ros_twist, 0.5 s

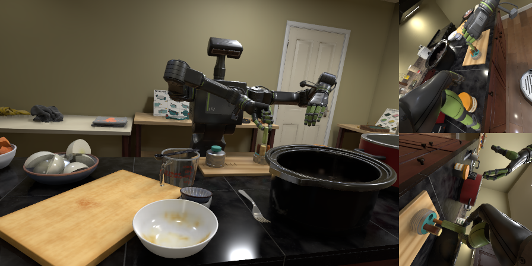R 466 88 151, 87 -10 -48, 12 99 1, 6, tips 15 31 125, 15 60 126, 6 44 67, -10 41 60, -21 40 55. L 378 358 171, 0 0 -100, -64 77 0, 96, tips 15 12 123, 21 -106 124, 4 -106 125, -13 -107 122, -28 -104 102. Base. Camera 1348 -400 325, -95 23 -22, 21 97 8

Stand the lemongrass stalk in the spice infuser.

right_twist: {linear: {x: -0.002, y: 0.009, z: -0.073}, angular: {x: -0.03, y: -0.09, z: 0.00}}
right_gripper: {position: 0.000}
right_thumb: {thumb_x: 0.000, thumb_y: 0.000, thumb_z: 0.000}
right_index: {index_x: 0.000, index_y: 0.000, index_z: 0.000}
right_middle: {middle_x: 0.000, middle_y: 0.000, middle_z: 0.000}
right_ring: {ring_x: 0.000, ring_y: 0.000, ring_z: 0.000}
right_little: {little_x: 0.000, little_y: 0.000, little_z: 0.000}
left_twist: {linear: {x: 0.000, y: 0.000, z: 0.000}, angular: {x: 0.00, y: 0.00, z: 0.00}}
left_gripper: {position: 0.096}
left_thumb: {thumb_x: 0.000, thumb_y: 0.000, thumb_z: 0.000}
left_index: {index_x: 0.000, index_y: 0.000, index_z: 0.000}
left_middle: {middle_x: 0.000, middle_y: 0.000, middle_z: 0.000}
left_ring: {ring_x: 0.000, ring_y: 0.000, ring_z: 0.000}
left_little: {little_x: 0.000, little_y: 0.000, little_z: 0.000}
cmd_vel: {linear: {x: 0.000, y: 0.000}, angular: {z: 0.000}}
